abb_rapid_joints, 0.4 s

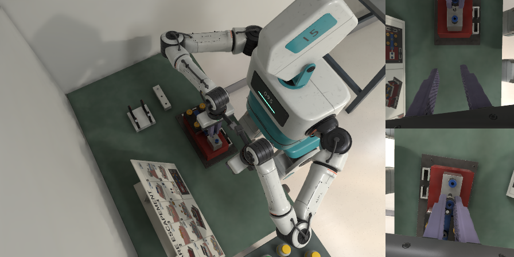R joints 96 24 -80 119 100 -98 6, 326 -51 979, 0 0 -100, 100 0 0, 14. L joints 70 33 -40 128 -82 115 -172, 334 106 1034, 4 -27 -96, -99 -15 0, 40. Torso joints 336. Base. Camera 632 372 2118, -19 -38 -91, -88 48 -1
T_ROB_R: MoveAbsJ [95.8,23.8,-80.5,119.3,100.4,-97.6,6.4], vmax, fine, tool0;
T_ROB_R: g_MoveTo 14.2;
T_ROB_L: MoveAbsJ [69.9,33.4,-39.6,127.6,-82.2,115.0,-172.3], vmax, fine, tool0;
T_ROB_L: g_MoveTo 39.8;
Set_torso [336.3];
Set_base [0.0,0.0,0.0];

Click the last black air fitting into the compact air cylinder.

T_ROB_R: MoveAbsJ [95.2,23.7,-81.0,119.5,99.4,-97.2,6.4], vmax, fine, tool0;
T_ROB_R: g_MoveTo 0.0;
Set_base [0.1,0.0,0.0];
